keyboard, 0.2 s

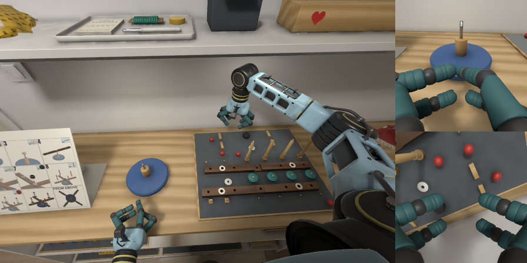R 152 477 500, -1 100 -1, -92 0 38, 36, tips 19 -26 111, 19 26 111, -19 26 110, -19 -26 110. L -198 555 203, -6 14 99, 100 -1 7, 0, tips 1 0 132, 19 -13 106, -19 -13 105, -19 13 105. Base. Head -24 46. Camera 625, 0 72 70, 100 0 0

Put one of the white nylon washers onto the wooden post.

R> d27 f6 w3 q7 L> r1 s4 i1
